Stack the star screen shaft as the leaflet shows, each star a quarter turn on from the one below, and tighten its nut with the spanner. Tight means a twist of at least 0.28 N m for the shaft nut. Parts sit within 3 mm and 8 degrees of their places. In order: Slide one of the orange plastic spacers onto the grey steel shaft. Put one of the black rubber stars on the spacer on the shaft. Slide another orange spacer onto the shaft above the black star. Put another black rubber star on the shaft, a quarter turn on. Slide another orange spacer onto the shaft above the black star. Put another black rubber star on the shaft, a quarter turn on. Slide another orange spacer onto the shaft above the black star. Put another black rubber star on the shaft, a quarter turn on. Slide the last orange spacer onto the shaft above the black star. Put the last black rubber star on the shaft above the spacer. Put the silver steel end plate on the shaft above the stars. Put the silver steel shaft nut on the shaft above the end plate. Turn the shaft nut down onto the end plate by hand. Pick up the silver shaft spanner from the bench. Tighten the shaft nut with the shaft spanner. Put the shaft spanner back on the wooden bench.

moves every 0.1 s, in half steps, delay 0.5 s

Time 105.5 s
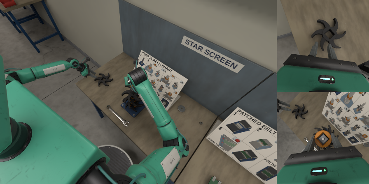C556 R494668379490586550598500519056e544667284 L411727442553583516530499405033e320652368

R501514497
R501512497
R501510497
R501508496
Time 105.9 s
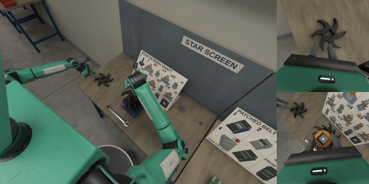C556 R493675379490586550598500519056e543670281 L411727442553583516530499405033e320652368

R499504496
hold
hold
hold
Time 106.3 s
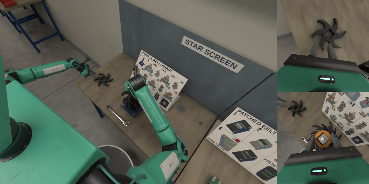C556 R493680379490586550598500519056e543672279 L411727442553583516530499405033e320652368

R499508496
R499520496
R501530496
R501530496
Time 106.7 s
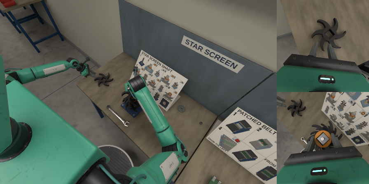C556 R494681379490586550598500519056e543672278 L411727442553583516530499405033e320652368

R501524496
R499516498
R499508498
hold
R501500496
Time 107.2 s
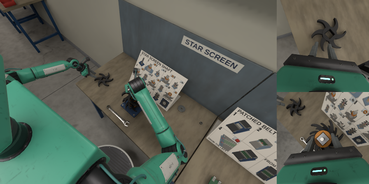C556 R494685379490586550598500519056e542673277 L411727442553583516530499405033e320652368

hold
R501500496500500500516
hold
hold
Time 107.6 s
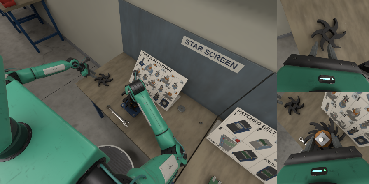C556 R494689379490586550598500519056e542675275 L411727442553583516530499405033e320652368

hold
hold
hold
R503482489 L506514500501500502500
R505462477e506496498 L513532500
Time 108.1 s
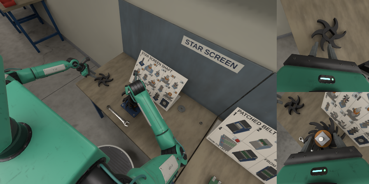C556 R493689379490586550598500520072e542675275 L411727442553583516530499405033e320652368

R508446466 L515542499503500501500
R506440462 L508542499
R506446467 L503536497
R505460475 L501528497
R502478487 L499514498
hold
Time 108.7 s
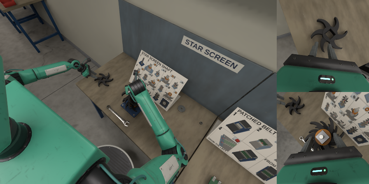C556 R494685377490586550598500519072e543674274 L412730442552584516530500405033e323654368

L499498498
R501500497 L501498497500500500467
hold
hold
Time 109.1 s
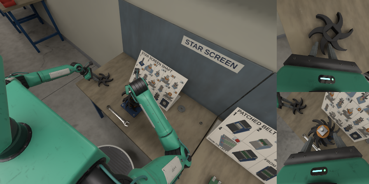C556 R495675370490586550598500519072e546672274 L413739442552584517530501405033e326659367

hold
hold
hold
R519504487502502499500 L501476497
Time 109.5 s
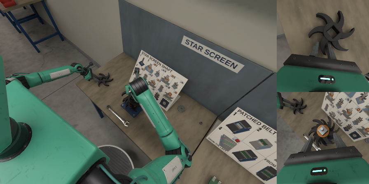C556 R495674370490586550598500520072e546672274 L413739442552584517530501405021e327660367

R541510478502506499506 L504454494
R567516466503510501500 L516430484500504500500
R584522455503514501500 L532418469500506500500
R596526452502516499500 L547412457500508500500
R600528450502516499500 L557418450499510498500
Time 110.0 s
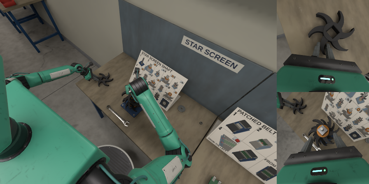C556 R496674370490586550598500519072e546672274 L413739442552584517530500405020e327660367

R600530452502516499500e523494410 L562420446499510498500
R600530452502516499500 L562420446499510498500
R601532456502518499500 L560420447500510500500
R601536463502518499500 L558422447500512500500
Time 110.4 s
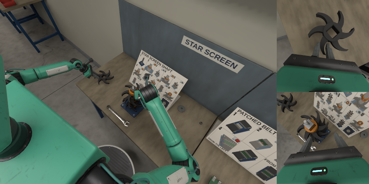C556 R511679363494585552599500511078e552672262 L418725438552584516528501404020e323654369

R600542471502518499500 L560422445499512498500
R601548481502518499500 L560420445499510498500
R597556495504520499500 L560420447499510498500
R594562509504520499500 L562420446499510498500
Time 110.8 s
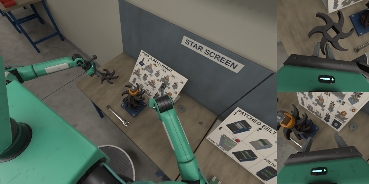C556 R532685354501584554600500499078e558670242 L431708428553584512521501402020e322650372

R585566523504518499500 L560422447500510500500
R580570533502518499500 L560422445500510500500
R571570544501518497500 L560424445499510498500e566518527
R563570551503518497500 L560424445499510498500
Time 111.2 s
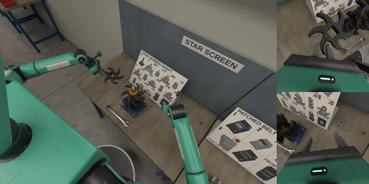C556 R554695349508584554599500486078e561667229 L443692417554584508513501401020e327649376

R557568553504516499500 L562428444499512498500
R552562548502514499500 L565432441499512498500
R538544538501510497500 L569448435497510499500
R523528526501508497500 L571468435499510498500
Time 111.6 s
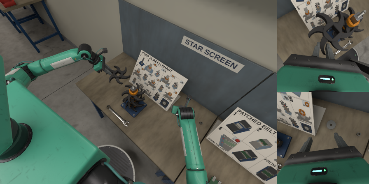C556 R573710355515583554596500473078e558669231 L456676406554584504506501400020e337652382

R509512514 L555512448499508498500
L535546465499506498500
L513552483
L501536496
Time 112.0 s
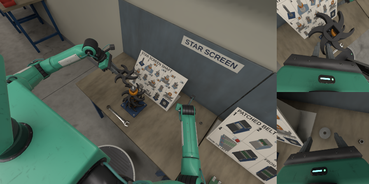C556 R585724366521582553593500462078e554674243 L470661394554584499498501400020e353654389

L497522499
R499498498 L497512499
hold
hold
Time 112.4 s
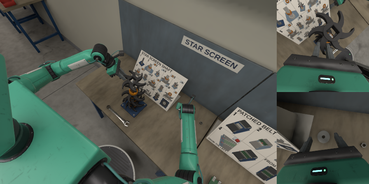C556 R587727368523582553592500460078e553675248 L481666385554584496493500400020e366658390

hold
hold
hold
R498498501 L497498499
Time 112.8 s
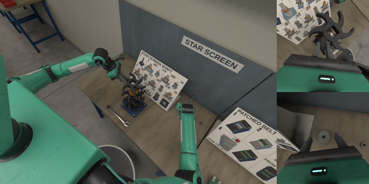C556 R587727368524582553592500460078e552675248 L481671385555584496493500400020e365660388

R496498501
L497498499
R497496499
hold
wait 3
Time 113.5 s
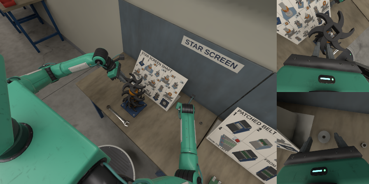C556 R587727369524582553592500460078e552675249 L481671385554584496493500400020e365660388

hold
L500514494
L503532489499500498500
L501538491
L501532496501500497500
L497524499
L497516499
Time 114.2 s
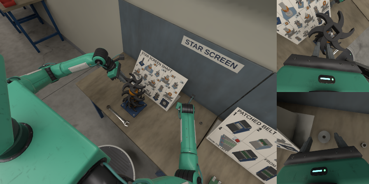C556 R587727369524582553592500460078e552675249 L481671385555584496493500400020e365660388

L497508499
L497502499
L497502497
hold
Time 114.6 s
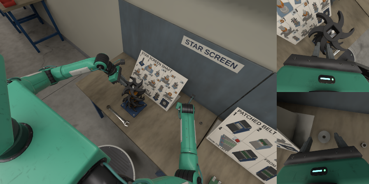C556 R587727369524582553592500460078e552675249 L482679384555583496492501400020e363663385

L499502498
L501500497
L500500500
hold
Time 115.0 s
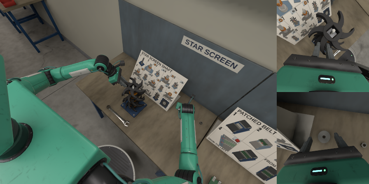C556 R587727368524582553592500460078e552675249 L482681384556583496493500400020e362664384

L497500499
hold
L497500499
hold
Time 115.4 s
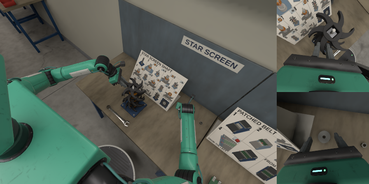C556 R587727369524582553592500460078e552675249 L482681384555583497492501400020e363664384

hold
hold
L499506498
L499514498
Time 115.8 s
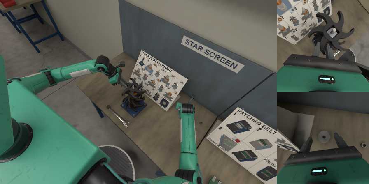C556 R587727369524582553592500460078e552675249 L482682384555583497493501400020e362664384

L497516499
L497512499
hold
hold
L499502498500500500516
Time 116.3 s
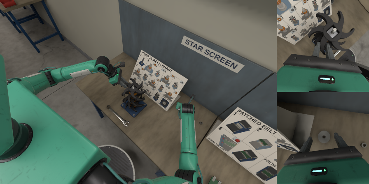C556 R587727369524582553592500460078e552675249 L482683384555583497493501400020e362665383

hold
hold
hold
hold
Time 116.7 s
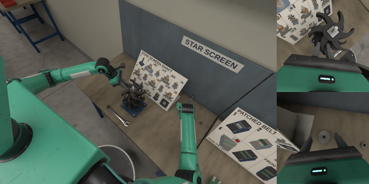C556 R587727369524582553592500460078e552675249 L482685384556583496493501400020e361665383

hold
R504512505 L489486499
R508528512 L481472500
R506538513 L475460500
R504540507 L470456499
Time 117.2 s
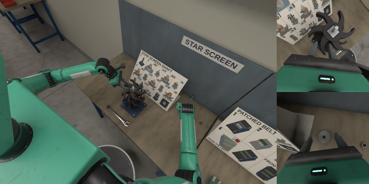C556 R587727369524582553592500460078e552675249 L482686384555583496493500400036e361666382

R501534502 L473462501
R499526498 L483474499
R499514498 L491486499
R499504498
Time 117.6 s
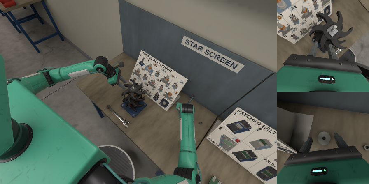C556 R588731370523582553592500460078e552675251 L479682384556583496493501400036e360664383

hold
R499498498500500500462
hold
hold
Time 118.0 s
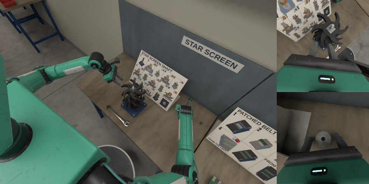C556 R588738371523582553592500460078e550676253 L475676384556583496493501400036e356661385

hold
hold
hold
R497476499 L487494513500492500500
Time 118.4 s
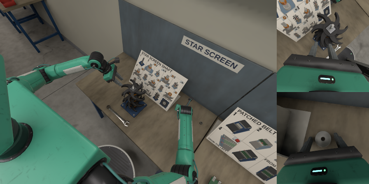C556 R588738371523582553592500460065e549676254 L475675384555583496493500400036e356660385

R495452497501498502500 L471488528500484500540e478496497
R487422492502494499500 L455482548500476500540
R477406480502490499500 L444480560502468499535
R466398473500486500500 L436476569502464499500
R459396471501482502500 L433476572500462500500
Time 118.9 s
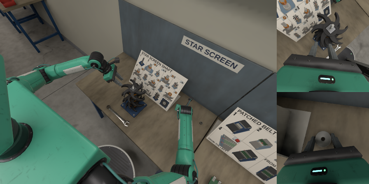C556 R588738371523582553592500460056e549676254 L475675384555583496493500400036e356660385

R450398474501482502500 L434476574499460498500
R443402479500482500500 L434476574501460497500
R430408487500480500500 L432476575502462499500
R418416495500480500500 L432476575500462500500
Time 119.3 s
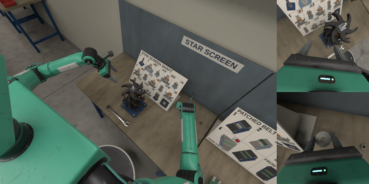C556 R585722369521581554593500465056e554674248 L465672396555583508513501401080e348657384

R408426503500480500500 L432476575500462500500
R403436511500482500500 L433476572502462499500
R398442517501482502500 L435476570502462499500
R395450520501482502500 L440480562500466500500
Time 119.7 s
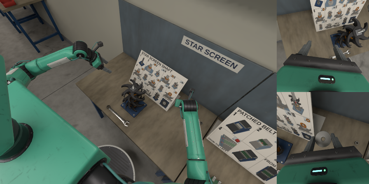C556 R574701364514581557597500477056e560669240 L451667412552582523540500409080e336651382

R394456522500482500500 L454484547500474500500
R394458524500482500500 L470488529500484500500
R394458524500482500500 L485492513503492501500
R392458525500482500500
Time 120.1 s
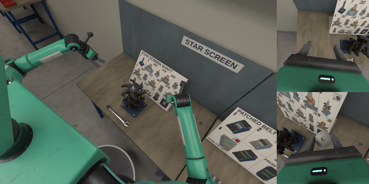C556 R555686365506581558600499491056e561666242 L436662428544582537564500423080e327643380

R394460524500482500500 L501498496500500500500
R394460524501482502500
R398460523501484502500e463502573
R401462520500484500500
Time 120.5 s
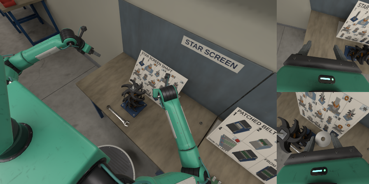C556 R532678370498581558600500504056e559667253 L427659437538582543576499435080e323639380

R423476515500488500500
R444488510503490501500
R472500503
R493508498500498500500
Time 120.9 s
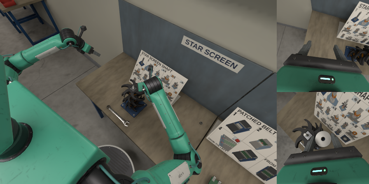C556 R509670375490582557599500517056e554667268 L427659437537582544576500435080e323639380

R501508496
hold
hold
hold
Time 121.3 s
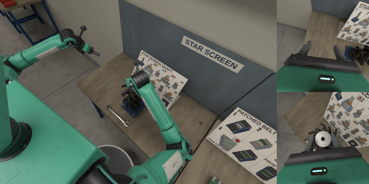C556 R494666379485581556597500525056e547667280 L427660437537582544576500435080e323639380

hold
hold
hold
R501498497
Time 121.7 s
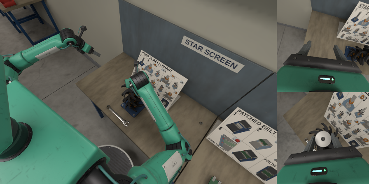C556 R494667379485582556597500525056e546668280 L427659437537582544576500435080e323639380

R503498495 L503496495
R503498495
hold
hold
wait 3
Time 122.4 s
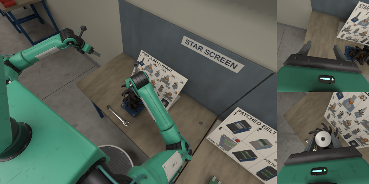C556 R494667379486582556597500525056e546668280 L428659437537582544576500435080e323639380

R499506498
R497514499
R497518497501500497500
R499514496
R499512496
R499512498
R499510498
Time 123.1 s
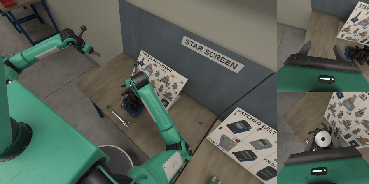C556 R494669379486582556597500525056e546668280 L428659437537582544576500435080e324639380

R501506496
R501502496
hold
hold
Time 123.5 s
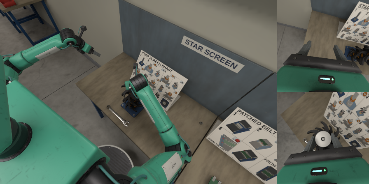C556 R493672379486582556597499525056e546670278 L428659437537582544576500435080e324639380

hold
R499508498
R501518496
R501520496
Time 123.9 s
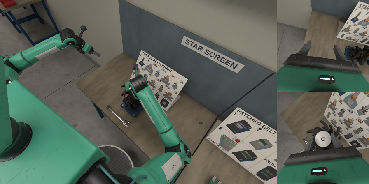C556 R493674379487582556597499525056e546670277 L428659437537582544576500435080e324639380

R501514497
hold
R501500496
R501500496
hold
R501500497500500500516
